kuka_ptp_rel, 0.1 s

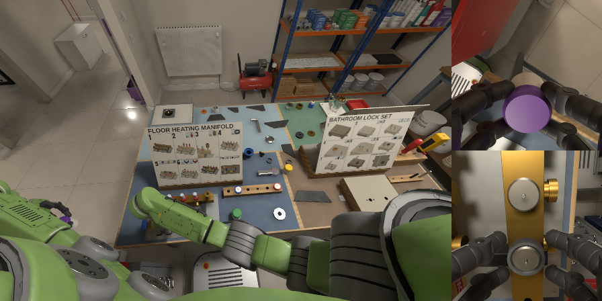R joints -63 3 44 49 140 118 24, 296 220 83, 0 1 -100, -100 2 0, 34, tips 18 -25 146, 18 25 146, -18 25 147, -18 -25 147. L joints 59 -17 83 43 126 140 -81, 300 558 208, 0 0 -100, 86 51 0, 21, tips 18 19 145, 18 -18 145, -18 -17 145, -18 18 145. Torso joints 847. Base. Head -6 54. Camera 105 -4 844, 58 -6 -81, -10 -99 0

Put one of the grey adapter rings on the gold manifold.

R: PTP_REL {A1 -0.02, A2 -0.25, A3 0.66, A4 0.14, A5 -0.46, A6 0.81, A7 -0.43}
R: GRIP(31.1)
R: SET_thumb({thumb_x -0.4, thumb_y 1.0, thumb_z 0.0})
L: PTP_REL {A1 0.01, A2 -0.05, A3 0.03, A4 0.03, A5 0.00, A6 0.00, A7 -0.01}
L: GRIP(6.6)
